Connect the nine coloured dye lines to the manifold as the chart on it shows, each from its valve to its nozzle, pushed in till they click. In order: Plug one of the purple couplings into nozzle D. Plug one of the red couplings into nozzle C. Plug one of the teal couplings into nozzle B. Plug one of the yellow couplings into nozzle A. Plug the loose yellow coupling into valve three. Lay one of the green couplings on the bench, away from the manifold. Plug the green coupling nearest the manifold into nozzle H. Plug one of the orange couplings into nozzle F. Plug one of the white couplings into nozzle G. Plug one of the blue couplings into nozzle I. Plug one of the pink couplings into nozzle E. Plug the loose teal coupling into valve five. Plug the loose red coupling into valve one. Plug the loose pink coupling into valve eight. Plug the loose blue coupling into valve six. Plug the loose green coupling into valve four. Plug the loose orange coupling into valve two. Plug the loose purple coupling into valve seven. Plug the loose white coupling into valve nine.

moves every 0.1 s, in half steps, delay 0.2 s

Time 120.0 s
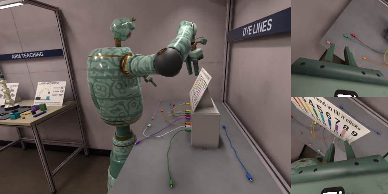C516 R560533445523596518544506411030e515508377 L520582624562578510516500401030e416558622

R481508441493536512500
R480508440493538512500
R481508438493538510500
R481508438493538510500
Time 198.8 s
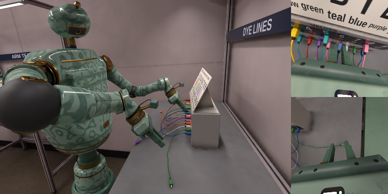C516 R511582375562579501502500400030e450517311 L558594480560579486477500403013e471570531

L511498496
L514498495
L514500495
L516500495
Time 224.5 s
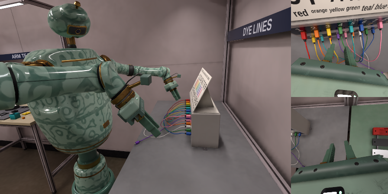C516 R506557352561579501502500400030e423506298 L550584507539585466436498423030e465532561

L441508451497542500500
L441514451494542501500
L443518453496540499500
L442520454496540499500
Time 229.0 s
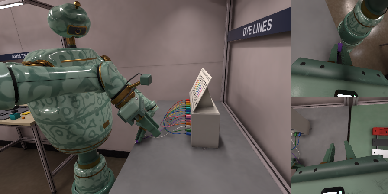C516 R506557352561579501502500400030e423506298 L480624453457579456429500570013e467567538

L544444508499460502500e492472531
L544450508499460502500
L544452508500460500500
L546454509498460499500
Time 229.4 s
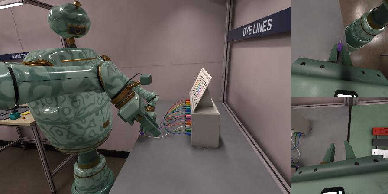C516 R506557352561579501502500400030e423506298 L490611456471579446411499546013e466560545

L544454508498460499500
L544456508500460500500
L546462509500460500500
L546468509500460500500
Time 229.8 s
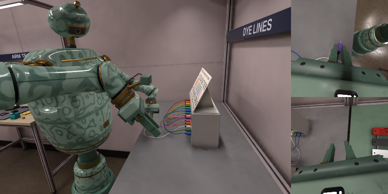C516 R506557352561579501502500400030e423506298 L498603457486579440402500522013e465554550

L544472511500460500500
L544474511501460498500
L546476512500460497500
L546478512498460499500
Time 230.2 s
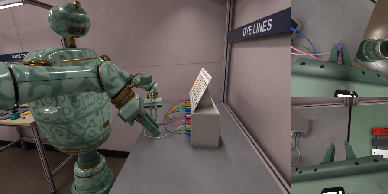C516 R506557352561579501502500400030e423506298 L509596460507579439401500489013e465550553

L546478512500460500500
L545476514500460500500
L545476514501460498500
L545476514501460498500
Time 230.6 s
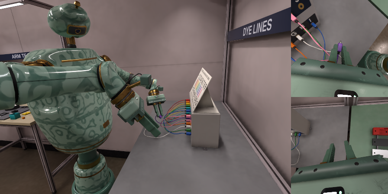C516 R506557352561579501502500400030e423506298 L519591463524579443408499461013e465548554

L545478514500460500500e506514489
L545484514500460500500e507518488
L544492515500460500500
L544496515501460498500
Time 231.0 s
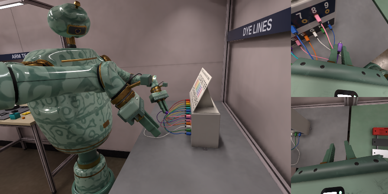C516 R506557352561579501502500400030e423506298 L527588465537579451421499439013e467550552

L542498514501460498500
L541500516501460498500
L542500517501460498500
L544500515498460499500
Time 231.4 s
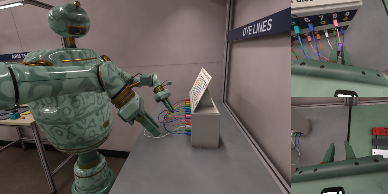C516 R506557352561579501502500400030e423506298 L537587469551579466445500417013e469554548

L552510511500460500500
L558524506500462500500
L556530499501468498500
L544528495501480498500
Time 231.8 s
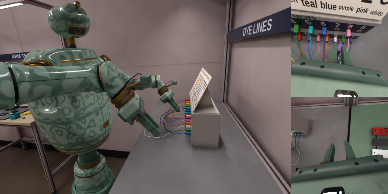C516 R506557352561579501502500400030e423506298 L549591471558579481470499405013e474560540

L525518496501490498500
hold
hold
hold
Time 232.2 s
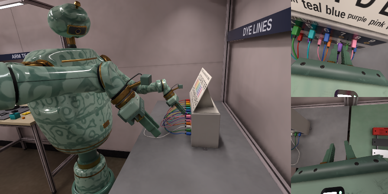C516 R506557352561579501502500400030e423506298 L554594470560579486477500403013e476564534

hold
L501500498
L506500499
L510500497
L510500497
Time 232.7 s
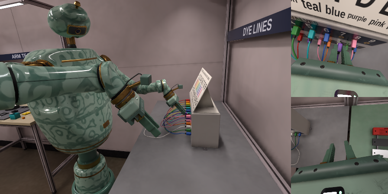C516 R506557352561579501502500400030e423506298 L554594470560579486477500403013e476564533

L510500497
L510498497
L512498497
L512498497
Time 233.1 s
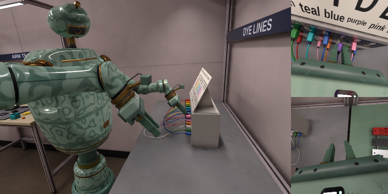C516 R506557352561579501502500400030e423506298 L557594469560579486477500403013e478564532

L512498497
L512498497
L515498496
L519500494
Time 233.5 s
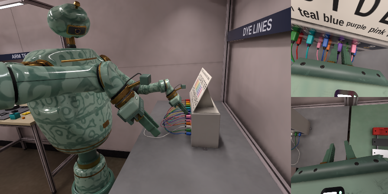C516 R505557352561579501502500400030e423506298 L558594469559579486477500403013e479564531

L522500494
L521498496
L503500500498500499500
hold
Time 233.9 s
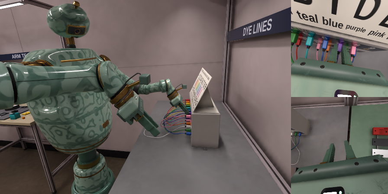C516 R505556352562579501502500400030e423506298 L559594469558580486476500403013e480564529

hold
hold
hold
hold
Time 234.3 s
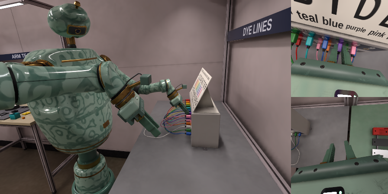C516 R505557352561579501502500400030e423506298 L559594469559579486476500403013e479564530

L501500498500500500500
hold
hold
hold
L500500500
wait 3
L500500500500500500517
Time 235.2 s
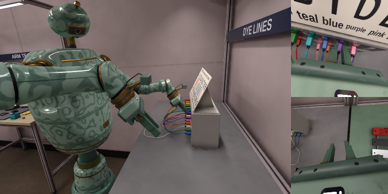C516 R506557352561579501502500400030e423506298 L559594469559579486476500403013e479564530

hold
hold
hold
L496492502
L485472504500500497500
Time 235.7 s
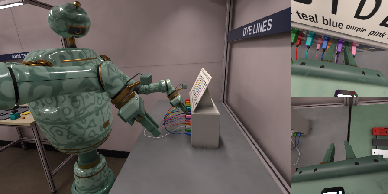C516 R506557352561579501502500400030e423506298 L559594469559580486476500403030e479564530

L471452508500496497500
L452442521498484499500
L437442531500472500500
L432448537500466500500
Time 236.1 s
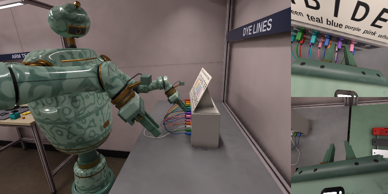C516 R506557352561579501502500400030e423506298 L551584472561578489484499401030e478562534

L434460538500462500500
L436482539500460500500
L433510540502460501500
L434546538502462501500
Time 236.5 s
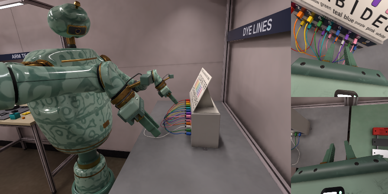C516 R506557352561579501502500400030e423506298 L539578478562578504507499400030e475562537

L434574538502462501500
L435588537500462500500
L435588537500464500500
L435586537500464500500e442524507
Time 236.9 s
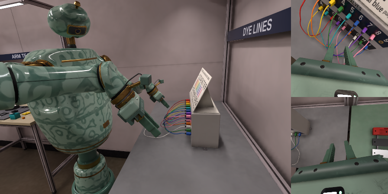C516 R506557352561579501502500400030e423506298 L524593487558578522537499407030e465567539

L432580537502464501500e446524502
L431566536500462500500e441528496
L431548536500462500500e426536485
L431538536500462500500e409542472
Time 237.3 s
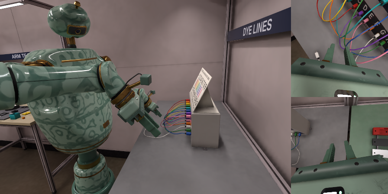C516 R506557352561579501502500400030e423507298 L512607494551578535557499418030e453572540

L431534536500462500500e402540464
L443528530500470500500e415530467
L462518521502480501500e439520472
L480510510502488501500
